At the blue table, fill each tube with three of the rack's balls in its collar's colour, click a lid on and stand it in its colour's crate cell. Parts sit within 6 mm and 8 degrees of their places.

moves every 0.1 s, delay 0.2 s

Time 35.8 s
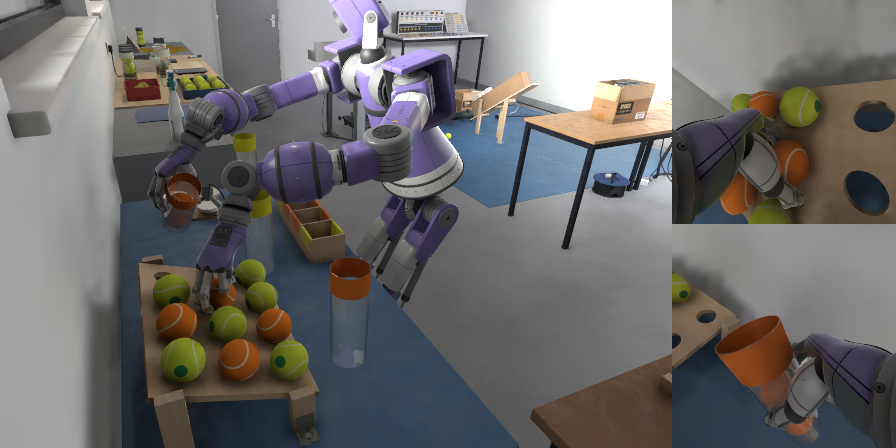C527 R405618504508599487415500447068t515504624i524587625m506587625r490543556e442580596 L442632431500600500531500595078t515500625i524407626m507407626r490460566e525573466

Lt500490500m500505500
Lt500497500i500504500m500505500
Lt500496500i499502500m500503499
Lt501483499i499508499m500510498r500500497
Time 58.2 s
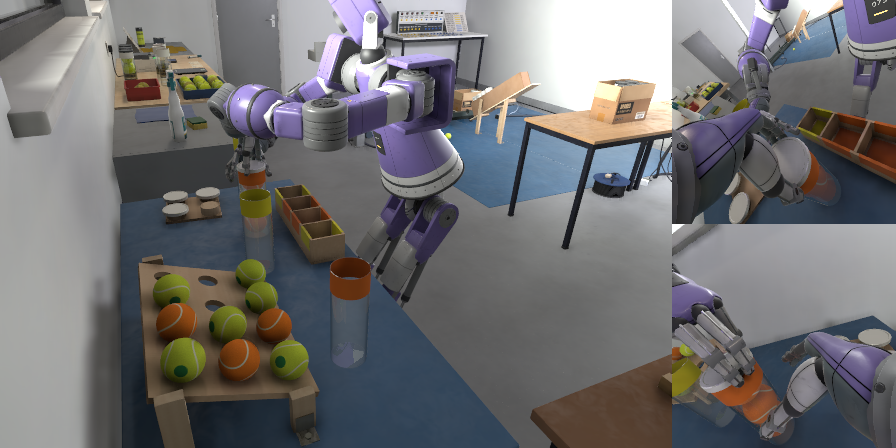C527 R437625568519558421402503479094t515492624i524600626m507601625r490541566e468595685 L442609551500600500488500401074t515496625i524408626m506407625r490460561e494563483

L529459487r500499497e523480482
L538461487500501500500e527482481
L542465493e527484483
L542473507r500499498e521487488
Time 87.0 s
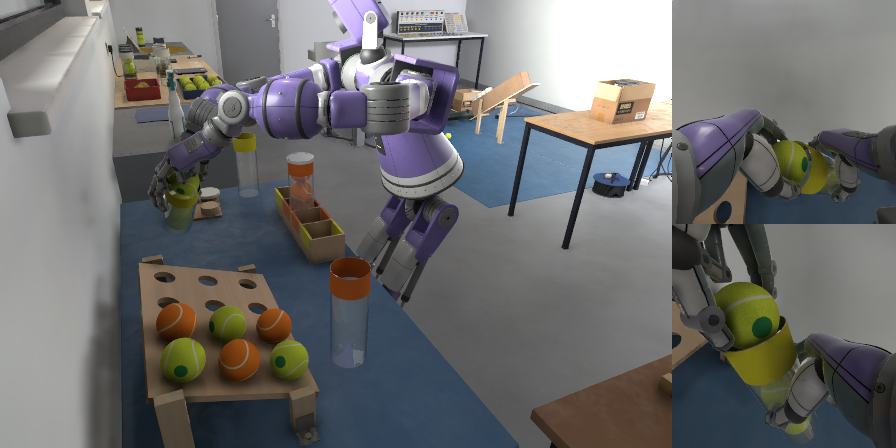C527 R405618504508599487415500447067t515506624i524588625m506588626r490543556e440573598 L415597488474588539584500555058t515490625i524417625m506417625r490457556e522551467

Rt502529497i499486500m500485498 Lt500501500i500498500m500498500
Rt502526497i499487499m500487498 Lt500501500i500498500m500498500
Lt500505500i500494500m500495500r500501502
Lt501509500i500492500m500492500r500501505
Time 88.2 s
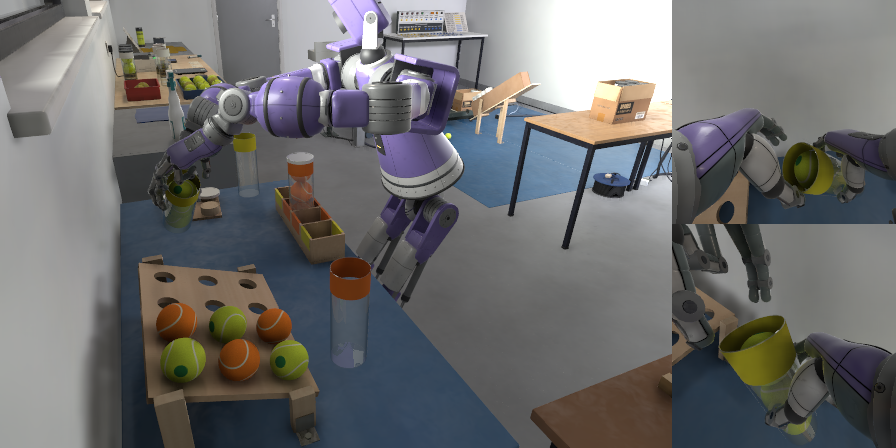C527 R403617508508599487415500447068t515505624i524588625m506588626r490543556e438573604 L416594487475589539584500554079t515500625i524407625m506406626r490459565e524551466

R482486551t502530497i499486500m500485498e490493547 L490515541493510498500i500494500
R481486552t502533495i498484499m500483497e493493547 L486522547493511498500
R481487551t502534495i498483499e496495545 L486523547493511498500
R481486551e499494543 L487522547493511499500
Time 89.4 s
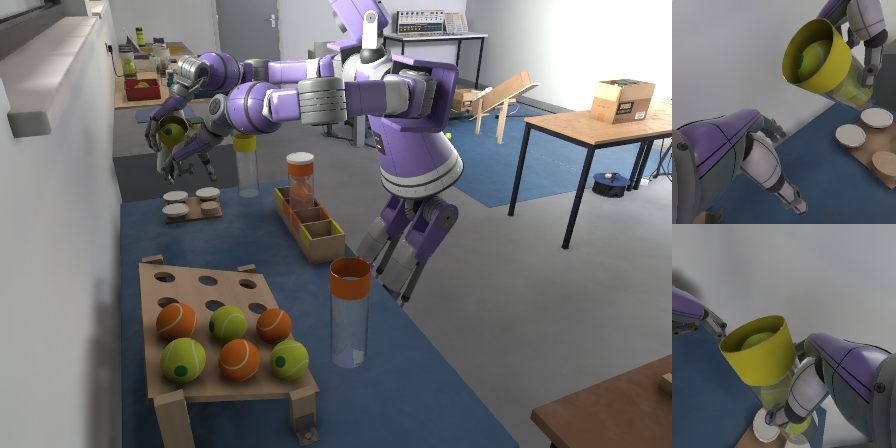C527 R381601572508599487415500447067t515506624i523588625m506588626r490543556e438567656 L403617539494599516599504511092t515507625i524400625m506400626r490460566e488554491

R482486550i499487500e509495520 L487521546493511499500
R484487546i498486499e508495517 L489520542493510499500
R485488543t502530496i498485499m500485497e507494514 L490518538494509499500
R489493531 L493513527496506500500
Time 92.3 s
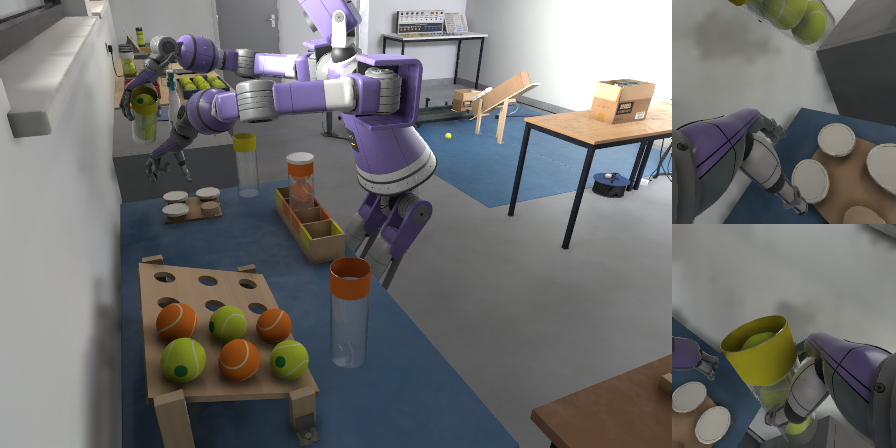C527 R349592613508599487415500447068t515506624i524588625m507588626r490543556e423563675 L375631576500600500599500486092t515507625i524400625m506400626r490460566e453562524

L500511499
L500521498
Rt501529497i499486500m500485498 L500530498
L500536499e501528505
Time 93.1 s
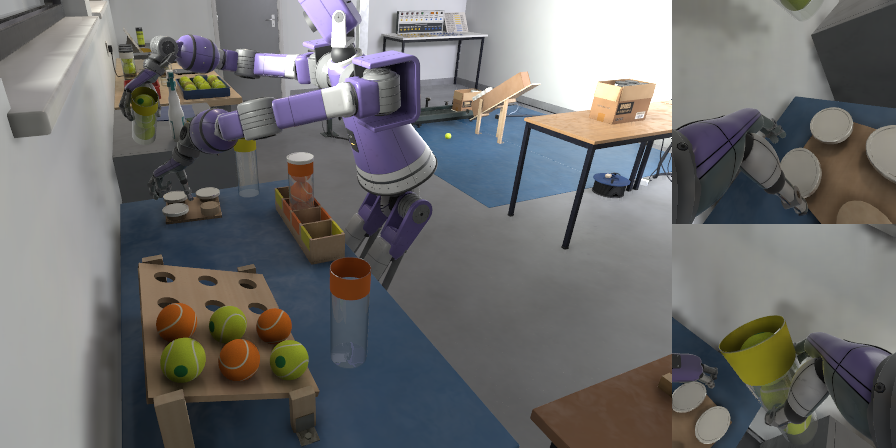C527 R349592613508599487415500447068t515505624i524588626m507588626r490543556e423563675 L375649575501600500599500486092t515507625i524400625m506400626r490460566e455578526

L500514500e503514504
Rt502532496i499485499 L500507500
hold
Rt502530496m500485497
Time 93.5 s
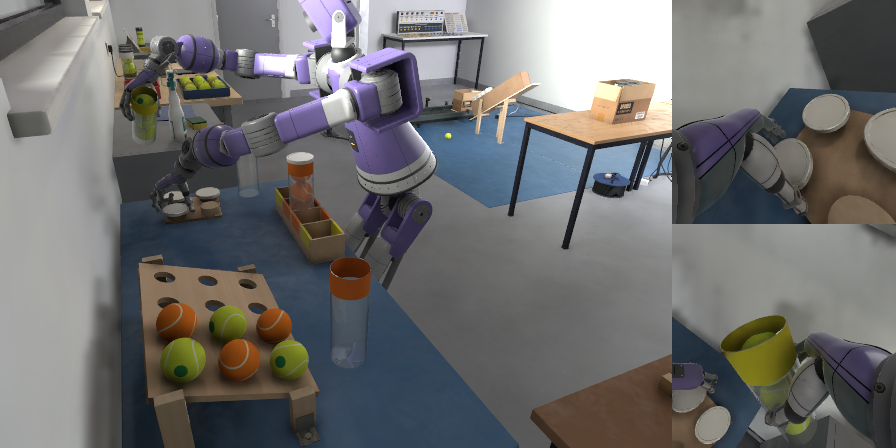C527 R349592613508599487415500447067t515506624i524588625m507588626r490543556e423563675 L375656575500600500599500486092t515507625i524400625m506400626r490460566e456584528

Lt500498500i500503500m500502500
Rt502529497i498486500m499485498 Lt500493500i500508500m500508500
Rm499486498 Lt500489500i500512500m500511500
Rt502528497i498487499 Lt500490500i500505500m500511500
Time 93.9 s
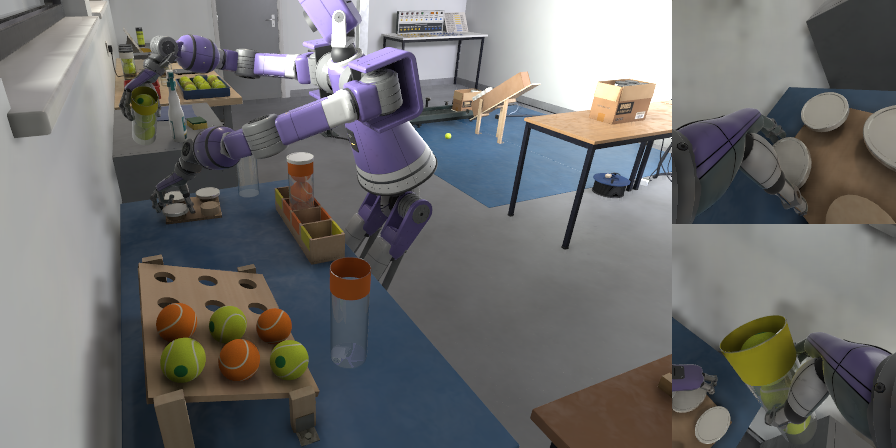C527 R349592613508599487415500447067t515505624i524588625m507588626r490543556e423563675 L375657575500600500599500486089t515505625i524402625m506401626r490460566e456584528

Rt502529496i499486499m500485498 Lt500501500i500499500m500500499
Rt502531496i499485499 Lt501489501i499505500m500504499r500500499
Lt501475500i499513500m500511499r500500497
Rt501529497 Lt501464498i499518500m500517499
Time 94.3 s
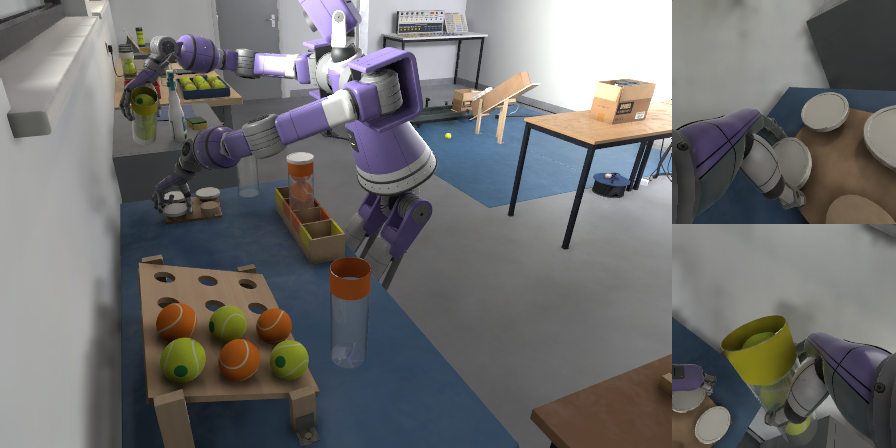C527 R349592613508599487415500447067t515506624i523588625m506588626r490543556e423563675 L375657575500600500599500486079t515501624i524407625m506408625r490460566e456584528

R501499499 L500499500r500500497
R505501497499502500500 L500493500t502465497i499518500m500517498r500500497e501501497
R510503493497504499500t501528497i499486500m501486498 L501485499e502501493
R520506486493506498500 L505473497500499500500r500500497
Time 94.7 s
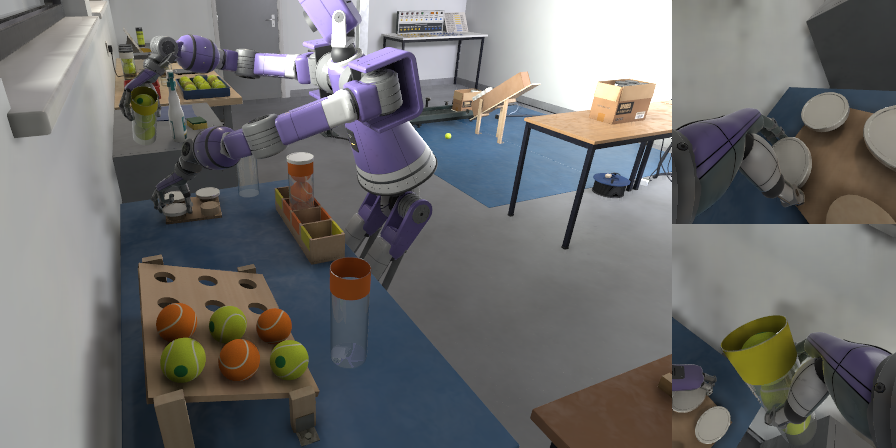C527 R349592613508599487415500447068t515505624i523588625m506588626r490543556e424563676 L375656575500600500599500486074t515498625i524409625m506409625r490460562e456584527

R529508479490509498500 L510461494500498500500
R536510475488511497500t501530496m500485498 L520457487500495500500r500499497
R540511472486512497500t501531496i499485499 L529457481500493500500
R542512471486513497500t501532496m500484498 L530457478500493499500e512474463
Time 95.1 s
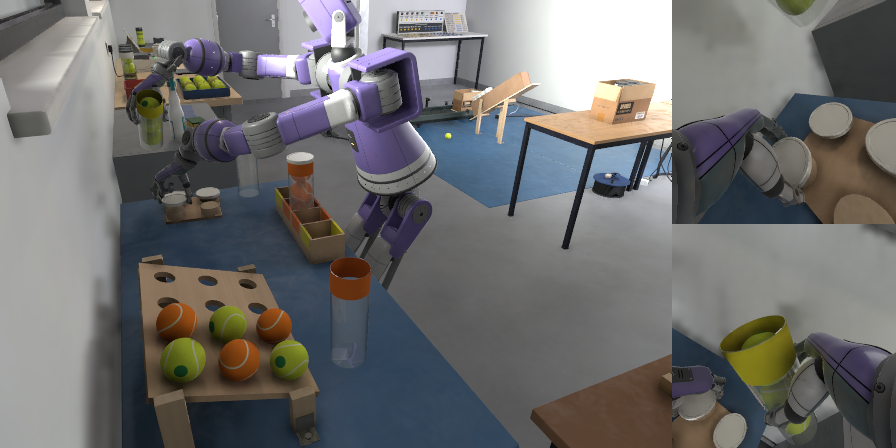C527 R358595605508596475410497457068t515505624i524588625m507588626r490543556e428566682 L378643573500600500599500488074t515498625i525409625m506409625r490460559e458579518

R541511472487513496500t502531496 L526456478500492499500r500499499e511472470
R538512473487512496500 L517451478500491499500e510471477
R532510477488510497500 L506449480500491499500e506472487
R524508483491508497500 L493449482500492499500r499499499e501472497
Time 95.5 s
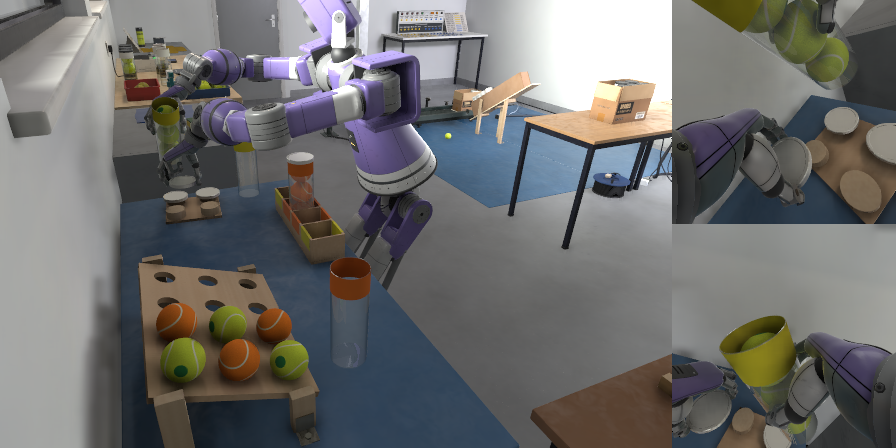C527 R376600592506589455403494476067t514506624i524588625m507588626r490543556e432570687 L389624564499600500600501500074t515498625i525409625m506409625r490458557e463568504

R516504489495505498500t503529497m499485498 L483451484500492499500e497473504
R507501495498502499500 L477455486500492499500e493475512
R502501499499500499500 L476463490499494499500
L480471493499496500500
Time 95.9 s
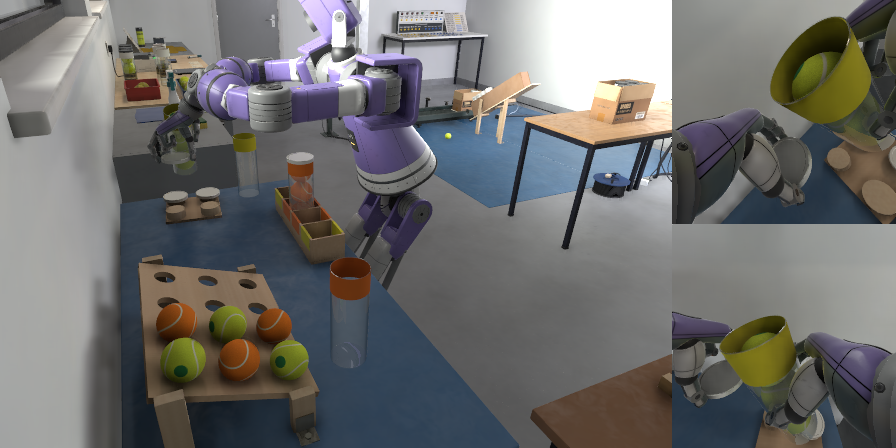C527 R385603585503584445401494486067t514505624i524588625m506588626r490543556e433572687 L385603556500600501599500512074t515498625i525409625m506409625r489457556e462557505

L489484496500497500500
L495492497
hold
L500500500
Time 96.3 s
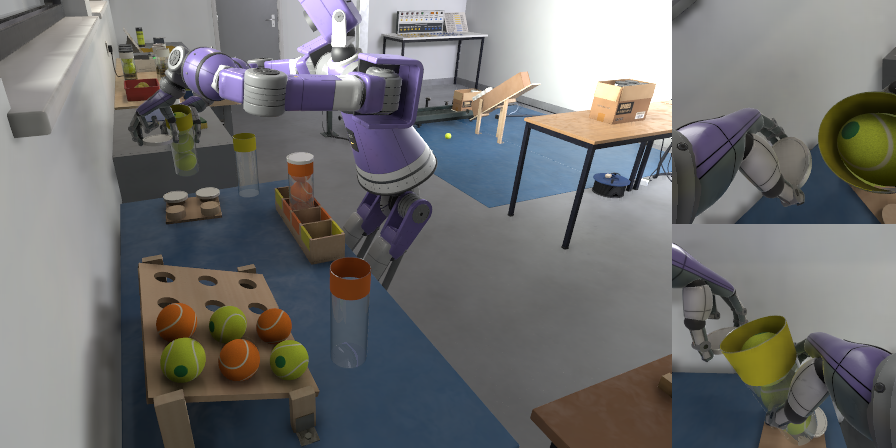C527 R385603586504583445401495486068t515505624i524588625m506588626r490543556e433572687 L378593554500600500598499518074t515498625i525409625m506409625r489457556e460552509

Rt503530496 Li498519500
B499500500
B492503500
B480507500
L503498500 B466511500
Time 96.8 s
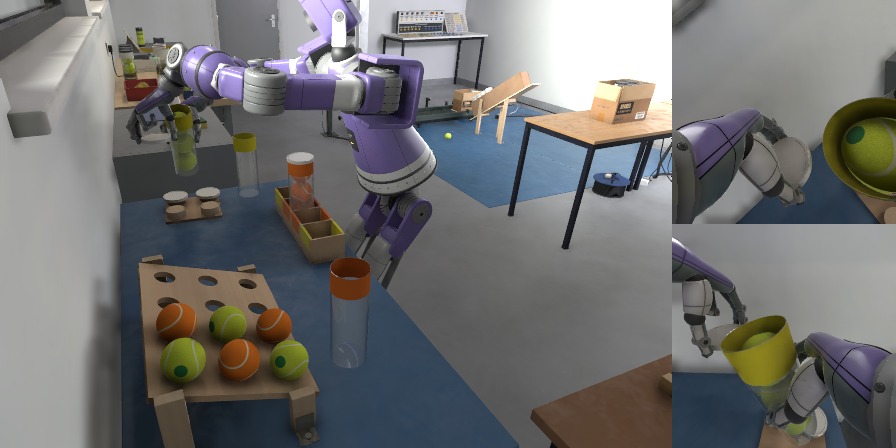C527 R385603586504583445401495486067t515505624i524588625m506588626r490543556e434572687 L378593554500600500598500518074t515498625i524409626m506409625r489457556e461552509

Rt502529497i498486500 B454515500
B446518500
Rt501528497m500486498 B442519500
Rt501529497 B444519500
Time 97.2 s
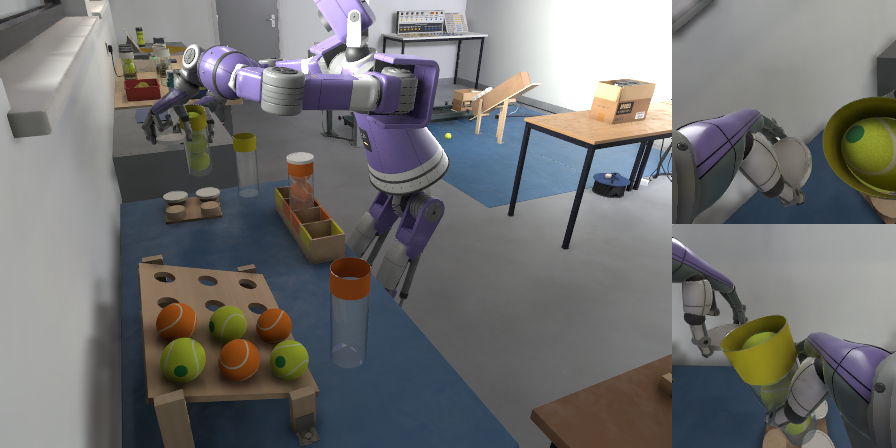C527 R401603587504583445401495486068t515506624i523588625m506588626r490543556e453572689 L395592555500600500598500518074t515498625i524409626m506409625r489457556e480552511

Rt502531496i499485499m501485497 B449517500
Rm501484497 B458514500
Rt502532496i499484499 B470510500
Ri499485499 B485505500
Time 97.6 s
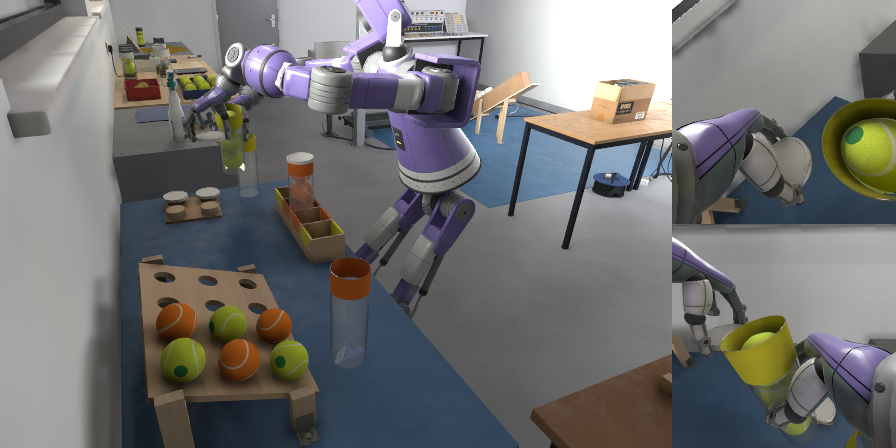C527 R426603589503583445401495486067t515505624i523588625m506588626r490543556e476572690 L420592557500600500598500518074t515498625i524409626m506409625r489457556e503552512

Rt502531496m500485498
hold
Rt502530497i499486500m500486498
hold
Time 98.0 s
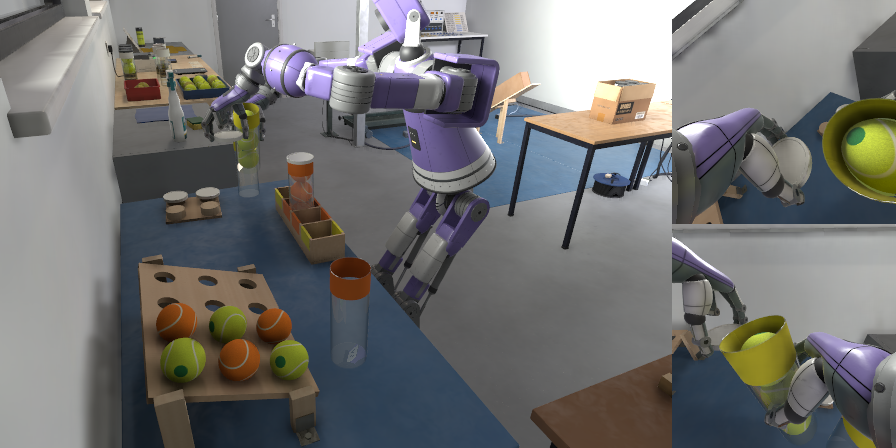C527 R432603589503583445401495486067t515505624i524588625m507588626r490543556e480572691 L426592557500600500598500518074t515498625i524409626m506409625r489457556e507552513

Rt501529497
hold
Rt502533496i498485499m500484498
Rt503535495i498484499m500483497
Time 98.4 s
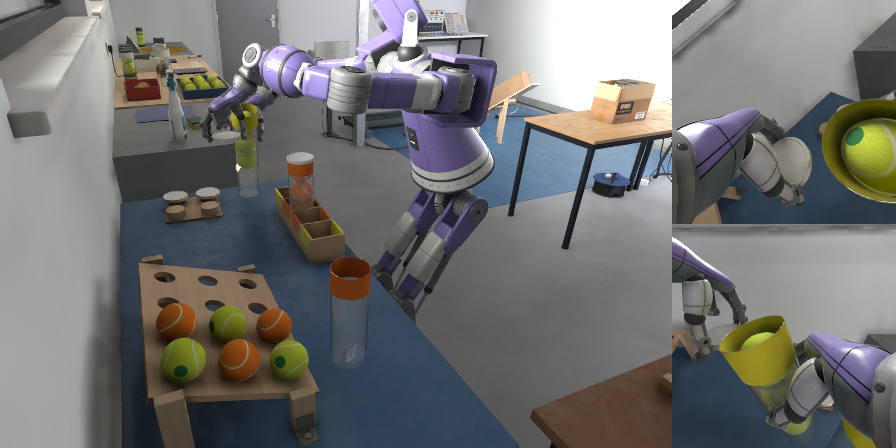C527 R432603589504583445401495486068t515505624i524588626m507588626r490543556e480572691 L425592557500600500598500518074t515498625i524409626m506409625r489457556e507552513

hold
hold
R499503495499501500500 L496498495
R498509489497503499500 L490496489
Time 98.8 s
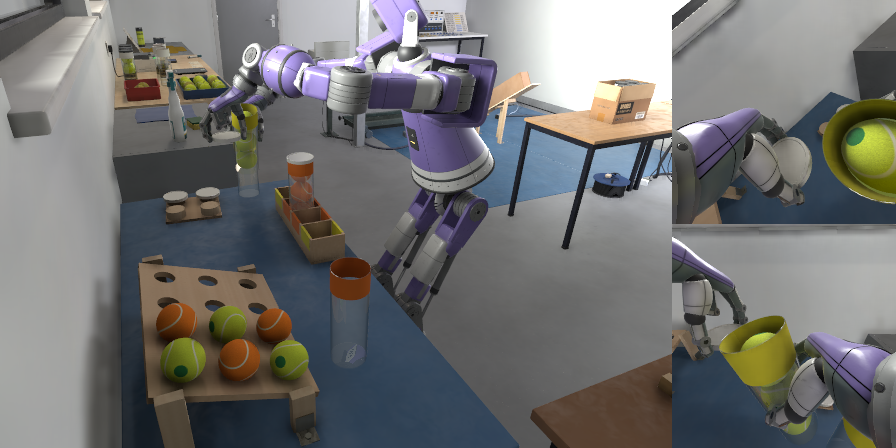C527 R432603589504583445401495486067t514505624i524588626m507588626r490543556e480572691 L425592557500600500598500518074t515498625i524409626m506409625r489457556e507552513

R496517479494506499500 L480493479
R494524471492508498500t503533495 L472489470
R492530464491509498500 L466487464
R491533460489511498500 L468487466
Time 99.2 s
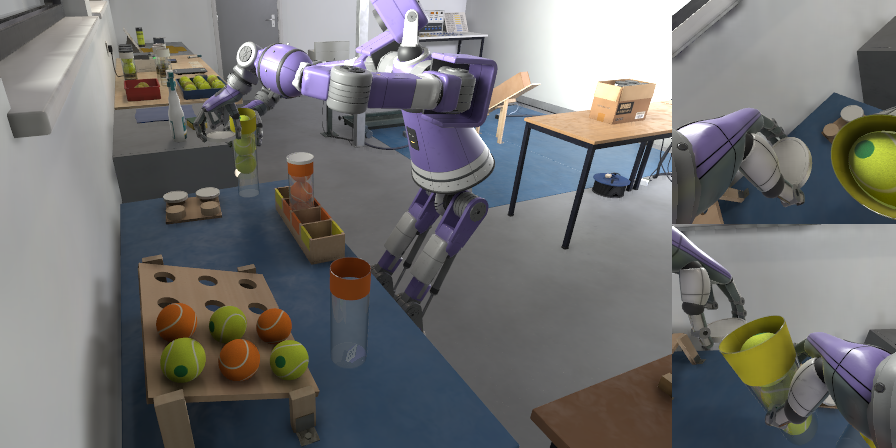C527 R431608582501580440400496492067t514505624i524588626m507588626r490543556e476578684 L419590551500600500598500518074t515498625i524409626m506409625r489457556e506552515

R492533460489511498500 L490496490
R494532464490510498500t503532496i499485499m499484498e498534465 L515505517e506500488
R496528473492508499500e501527473 L531512533e509502480
R498525483495506499500t503531496i499486499m500485498e503521482 L535516536e508504484
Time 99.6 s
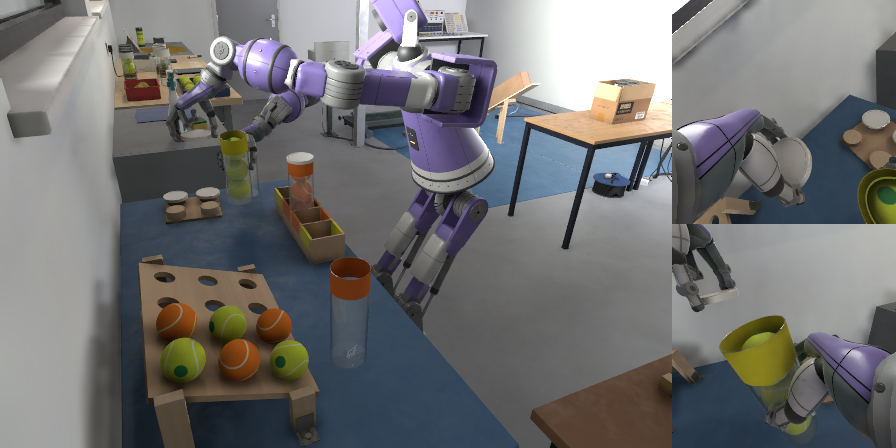C527 R426622566494570429400500507067t515506624i524588626m507588626r490543556e474593669 L411587543501600501598499518074t515498625i524409626m506409625r489457556e505551518

R498524492t503530496e505516489 L529527531e504511489
R498521496499501500500e505511494 L519534521e502515494
R499518498t502529497e504508497 L509531511
R500515500 L503521503
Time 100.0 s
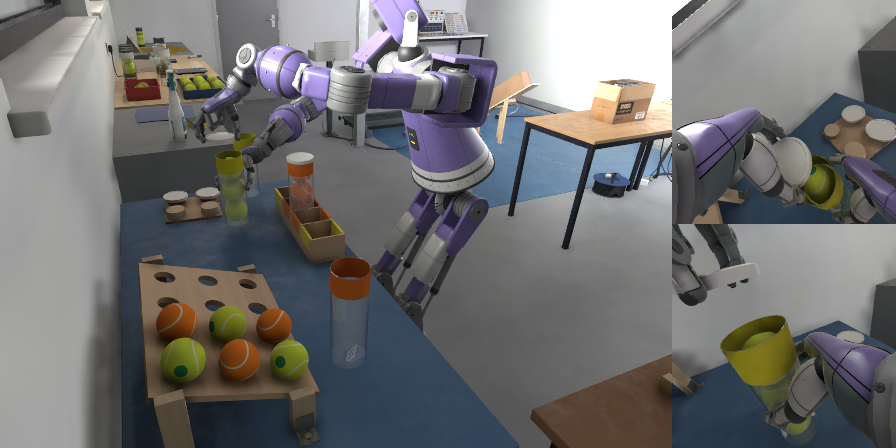C527 R425632559490565425401502514067t515505624i524588625m506588626r490543556e475600664 L424596556500600500598500518074t515498625i524409626m506409625r489457556e507555512

R501508501 L501510500
Rt502528497i499487500m500486498
hold
hold
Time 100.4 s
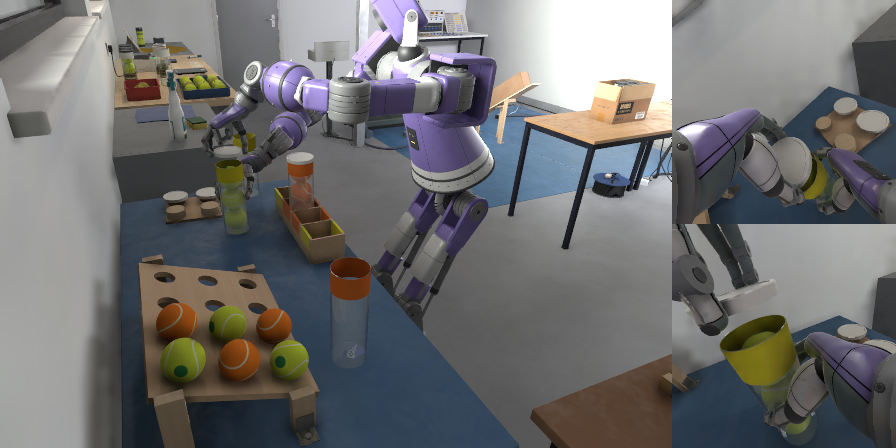C527 R425637559490565425401501514068t516505624i524588625m507588626r490543556e476602663 L425604557500600500598500518074t515498625i524409626m506409625r489457556e507558512

Rt501529497
R500502500t501530496i498486499m499485498 L500500500500500501500
L503502500498500507500
L508506500497500513500
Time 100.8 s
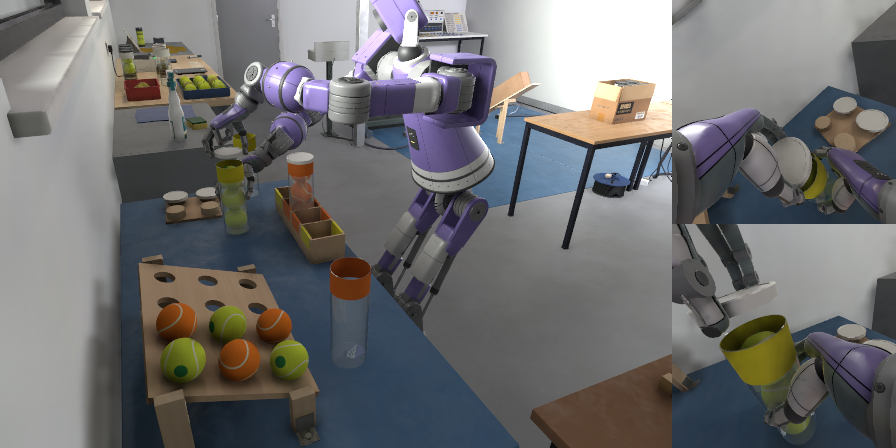C527 R425637559490565425401501514068t516505624i524588625m507588626r490543556e476602663 L425604557500600500598500518074t515498625i524409626m506409625r489457556e507558512

L510509501497500516500
L509510501498500515500
Rt501528497i498487500m500486498 L505511501499500509500
Rt500527497 L501510501
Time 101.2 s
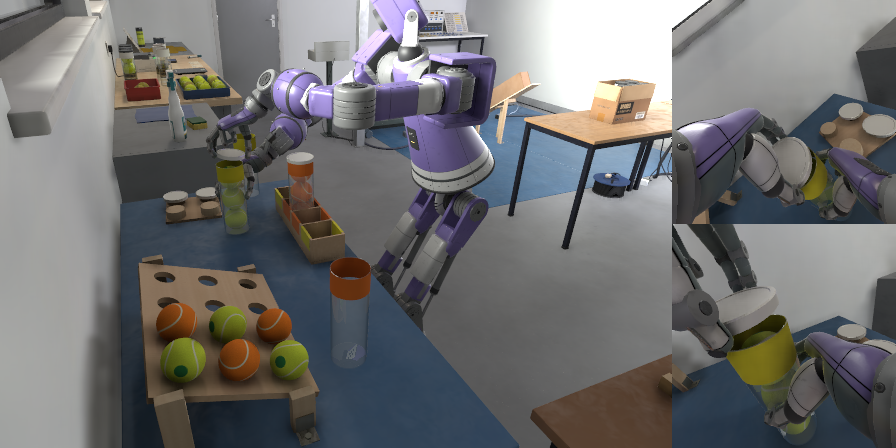C527 R425637559490565425401501514067t516505624i524588625m506588626r490543556e476602663 L428606557482598496597519518074t515498625i524409626m506409625r489457556e511562506

Rm500487498 L496507500e499500502
L493503499500501500500t503466496i497519499
Rt500528497m500486498 L491500498500505499500
L490501498500510498500
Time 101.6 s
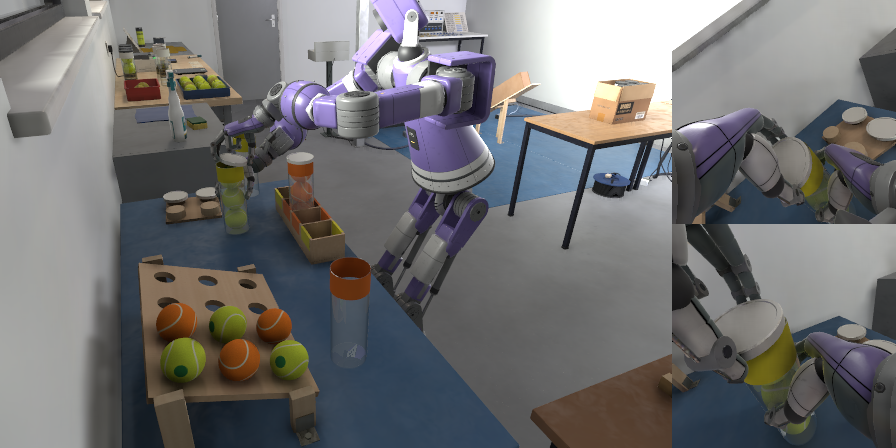C527 R425637559490565425401501514068t516505624i524588625m507588626r490543556e476602663 L427609557476597496595524518074t515498625i524409626m506409625r489457556e511564506

L491500498500513495500
L495502499500515492500
Rt500529497i499485500m499485498 L496502500500517491500
L497501500500518492500t500464497i499517500
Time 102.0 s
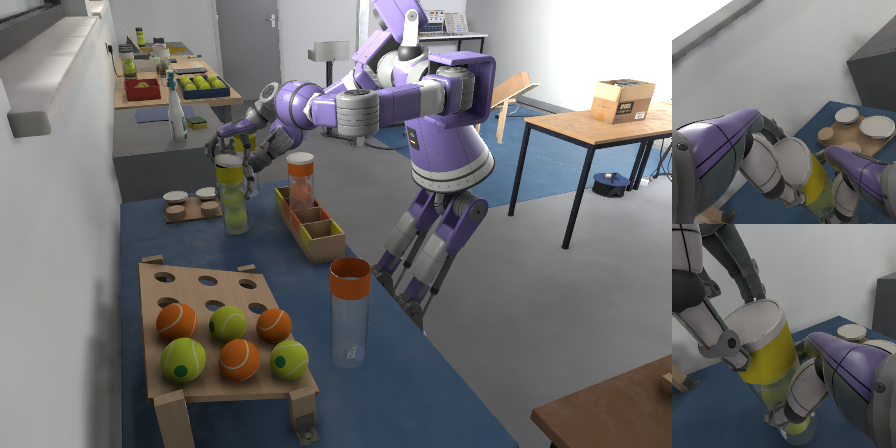C527 R425637558490565425401501514068t516506624i524589625m507588626r490543556e476602663 L424610557481598499598519503074t517499624i523410625m506410625r489457556e511563505

L498501500499518493500
Rt499531496i498484499m500484498 L498502501499519494500
Rt499532495m500483497 L499502501499520494500t499464496m501515498
Ri498483499 L501502501499519495500
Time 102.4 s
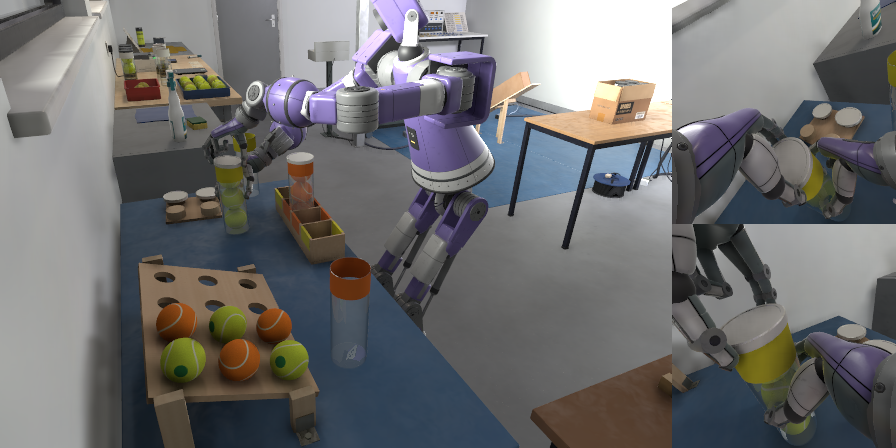C527 R425637559490565425401501514067t516506624i524588626m506588626r490543556e476602663 L424611557493600501597507477074t517499625i523410626m506410625r489457556e511562506

Ri499484499 L502502500499518497500
L503503499499517498500t499473499i499513500m500512499
Rt500531496i499485499m500485498 L502502498499511499500t500491501i499505500m500504500
Rt500530496i498486499 Lt501501500i499500500m500501500e501498499
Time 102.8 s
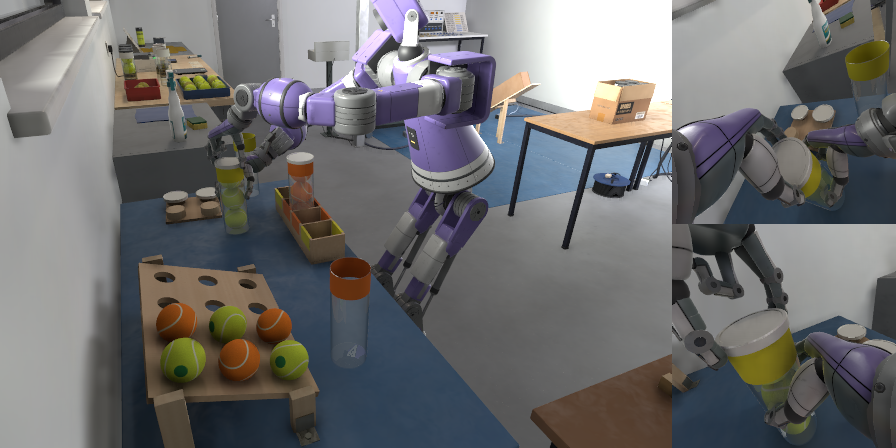C527 R425637559490565425401501514067t515506624i524588625m507588626r490543556e476602663 L425612558499600501588501452074t515499624i524410626m506410625r489457556e510564508

Rt500528497i498487499m499486498 L500500500500500500500t501502500i500499500m500499500
Rt500527497i498488499m499487498 Lt501501500i500498500m500499500
Ri498488500 Lt500502500i500498500m500498500
Rt501526498i499489500m500488499 Lt500505500i500495500m500493500r500501502
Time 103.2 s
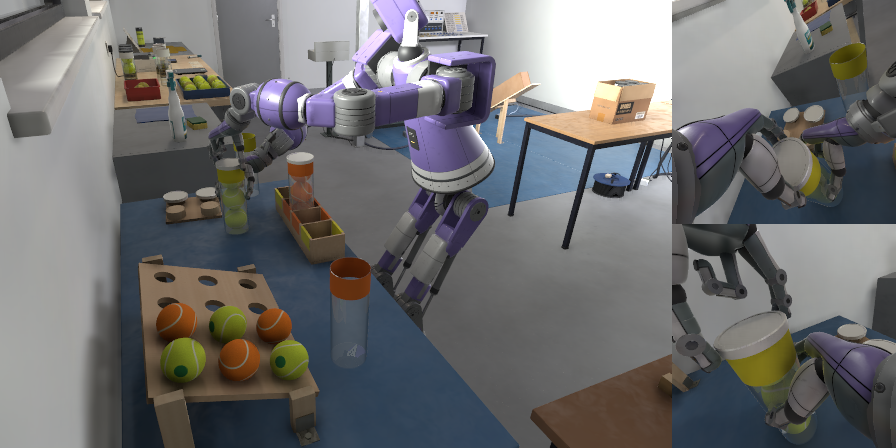C527 R425637558490565425401501514068t514505624i524587625m507588626r490543556e476602663 L425612558500600500584500446079t516502624i524408625m506408625r489457556e510563508

Rt501525498 Li500493500m500492500r500501505
Lt499503500r501503506
Rt501526498i498488500 Lr501502506
Rt502528497m499486498 Lr500501505
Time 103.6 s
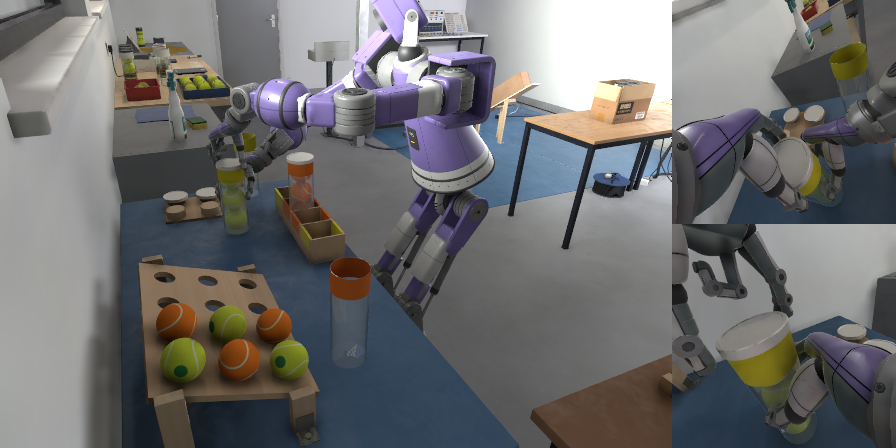C527 R425637559490565425401501514068t514505624i524588625m507588626r490543556e476602663 L425612557500600500584500446091t516506624i524401625m506401626r489458559e510563508

Rt502529497i498487500 Lr500500504
Rt502530497i498486500m499485498
hold
Rt502531496
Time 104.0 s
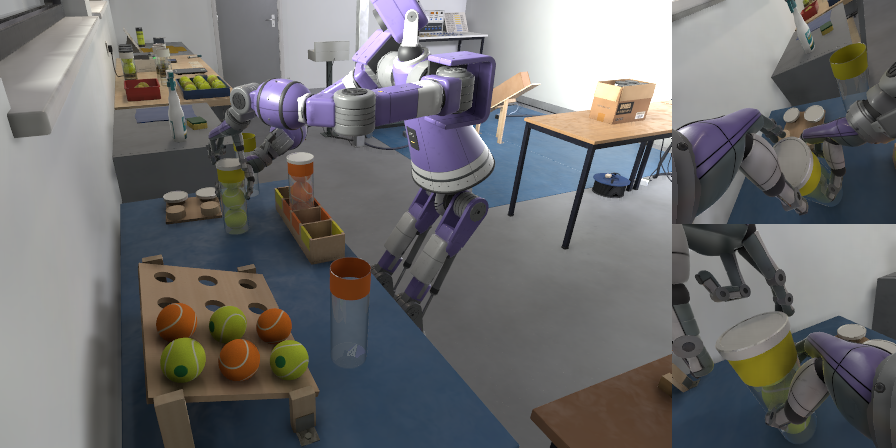C527 R425637559490565425401501514068t514505624i524588625m507588626r490543556e476602663 L425612557500600500584500446092t515507624i524400625m506399625r490460566e510563508

Rt503532496i498485499m500484498 L499499500
Rt503533495 L500494499
L502488498
L511485493
Rt502531496 L521486488
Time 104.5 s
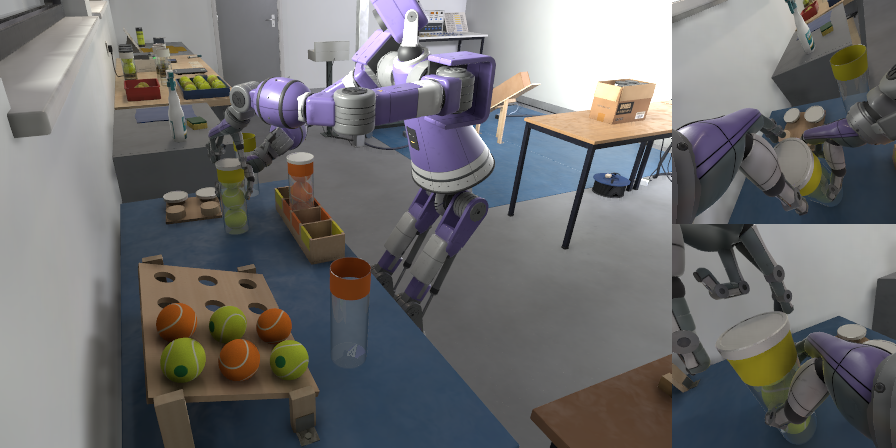C527 R425637559490565425401501514067t515506624i524588625m507588626r490543556e476602663 L425610557500600500584500446092t515507624i524400625m506399625r490460566e510562507

Rt502529497i499486500m499485498 L526493484
Rt502528497m499486498 L525502485
L516511491
Rt502527497i498487499 L507517496
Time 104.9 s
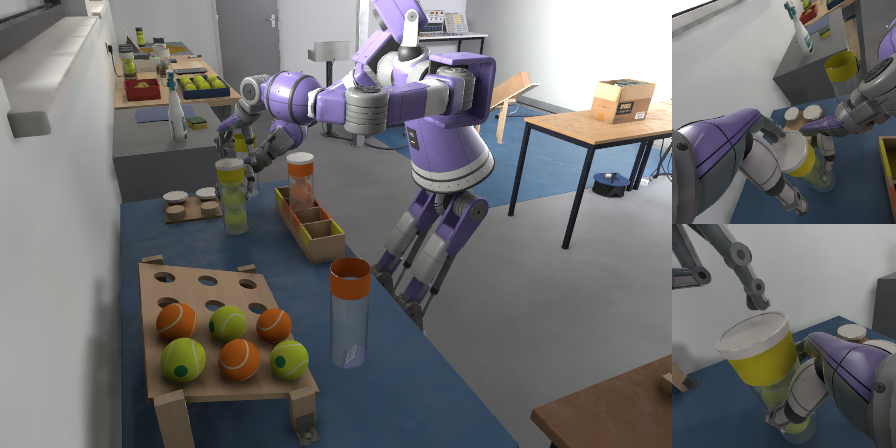C527 R425637558490565425401501514067t515506624i524588625m507588626r490543556e476602663 L435606551499600500584500446092t515507624i524400625m506399625r490460566e518561497

L502518499e501505499
L501519499
L501518498
hold
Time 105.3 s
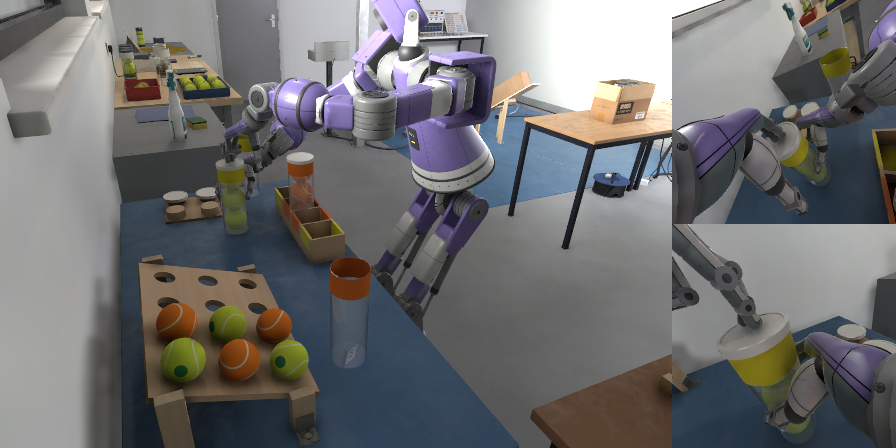C527 R425637559490565425401501514068t515506624i524588625m507589626r490543556e476602663 L437610550496600501584504446092t515507624i524400625m507400624r490460566e520562495

Rt502525498 Lm499500503
hold
R498501500500500500500
Lm499500503
hold
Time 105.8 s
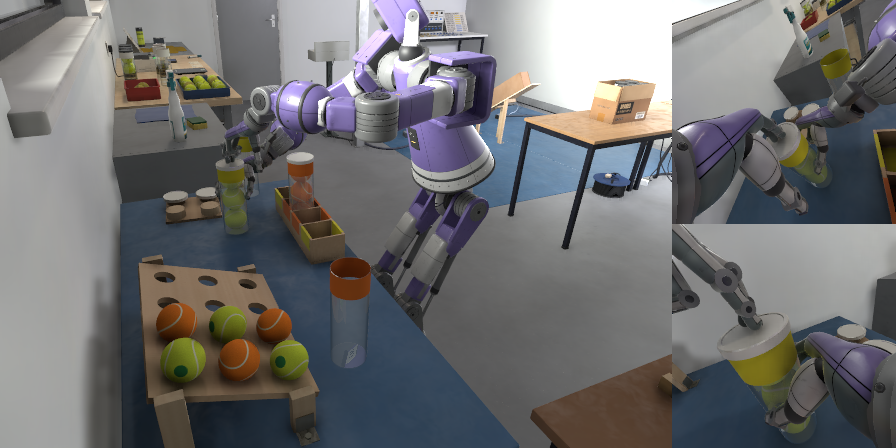C527 R425637559490565425401501514068t515506624i524588625m507589626r490543556e476602663 L437610550495600502584506446092t515507624i524400625m507399624r490460566e521563494

R499501500 Lm499500504
Rt501522498i499489500m500489499
Rt500509500i499496500m500495500 L500512499
Rt500499500i500501500m500501500 L499508499
L495499502
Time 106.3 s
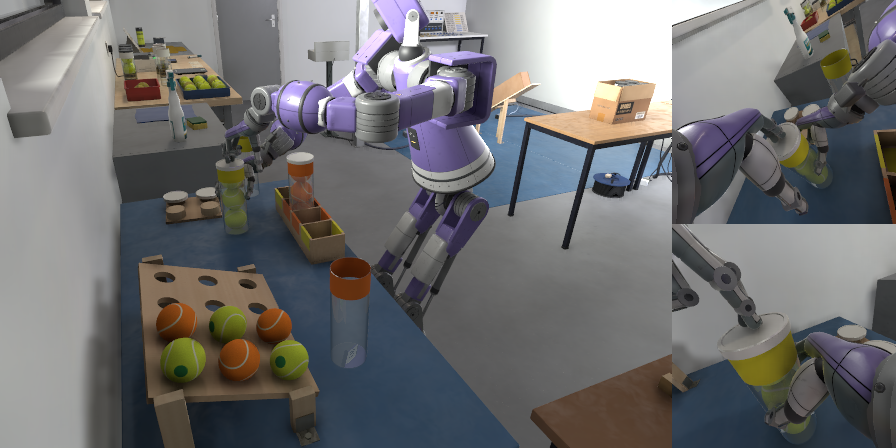C527 R425637559489565425401500514068t515505624i524589625m507589626r490543556e476602663 L437609550495600502584506446092t515507624i524400625m506400626r490460566e521563494

Rt500498500i500501500m500501500 L490491505
Rt500498500i500501500m500502500 L480490513
Rt500496500i500504500m500504500 L472494519m500500499
Rt500491500i500509500m500509500r500498505 L476505516m501500498
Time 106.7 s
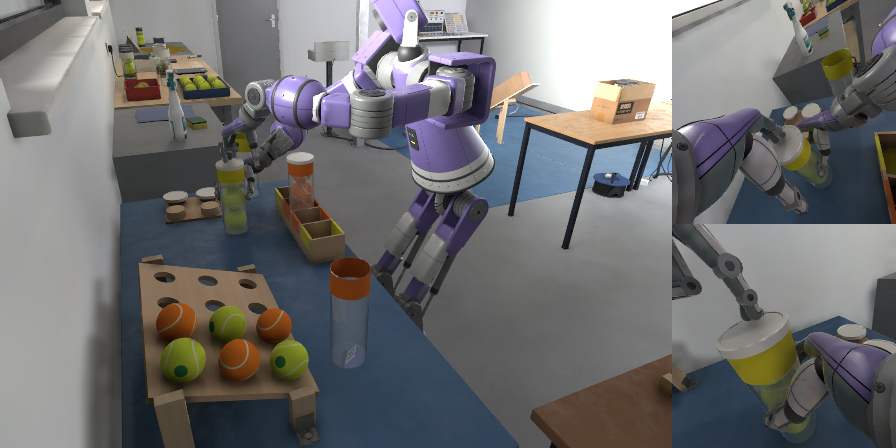C527 R425638559490565425401501514073t515502624i524590625m507591626r490543556e476602663 L432606553499600501584501446092t515507624i524400625m506399628r490460566e516561499

Rt500490500i500510501m500509500r500497506 L484513510
R501498502r500497507 L493515504
R502495507500500499500t500498500r500499505 L498514501m500500499
R502488516i499499500r500500504 L500508500
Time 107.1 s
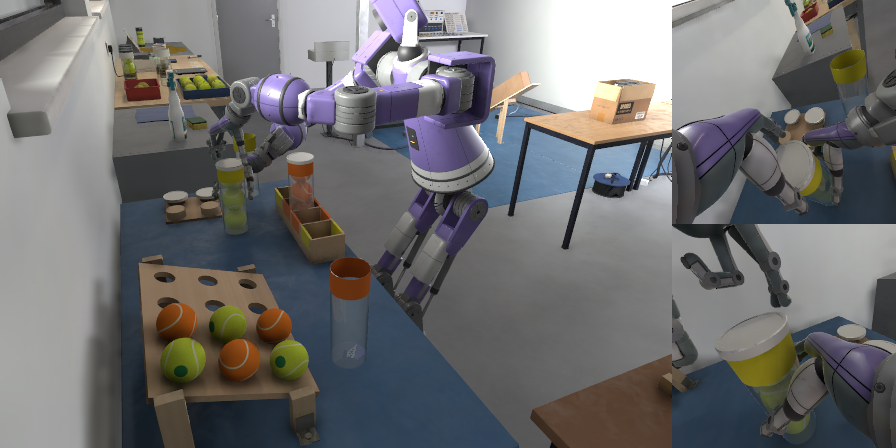C527 R425637559490565425401501514095t515492624i524602626m507601626r490540562e476602664 L425610558500600500584500446092t515507624i524400625m507400626r490460566e510563508

R502480524
R503477527
R504476528
R503481522
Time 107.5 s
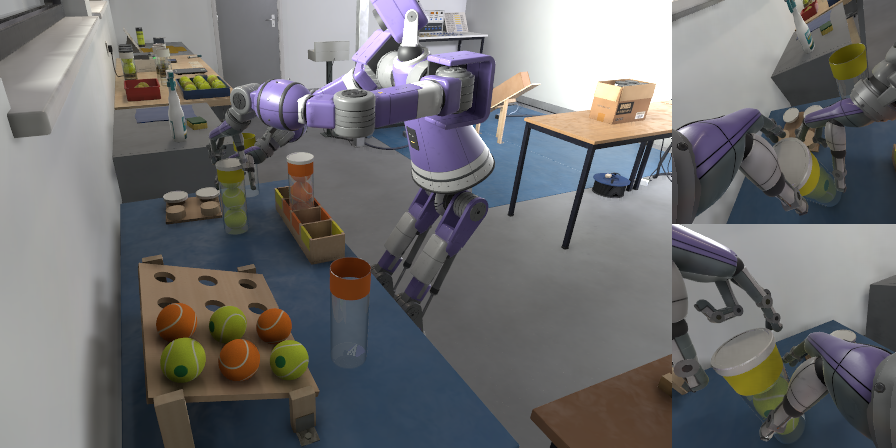C527 R426630568490565425401501515092t515492624i523597627m507601626r490540566e477597673 L425612558500600500584500446092t515507624i524400625m506400625r490460566e510564508

R502489514
R501495506
hold
hold
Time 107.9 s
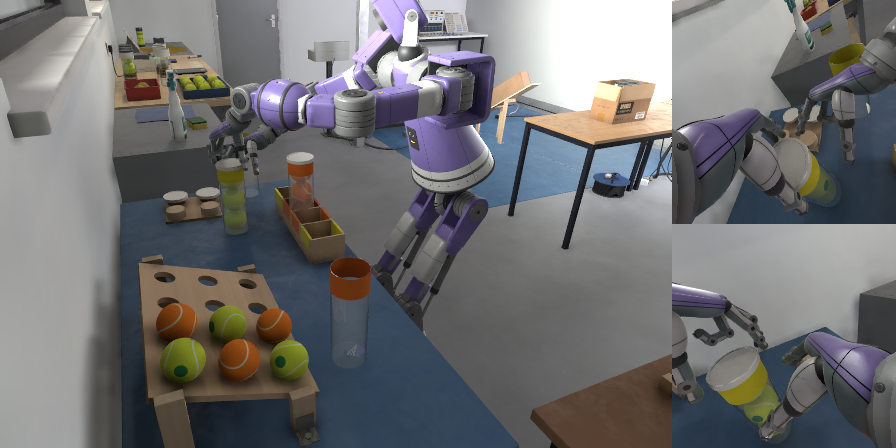C527 R427624574490565425401501514092t515492624i523597627m507601626r490540566e479592679 L425612558500600500584500446092t515507624i524400625m506400625r490460566e510564508

Lt500498500i500502500m500502500
Lt500492500i500507500m500508500
Lt500488500i500512500m500512500
Lt500495500i500501500m500501500
Lt500490501i500504501m500504500r500500499
Lt501476500i499510501m500511499r500500497
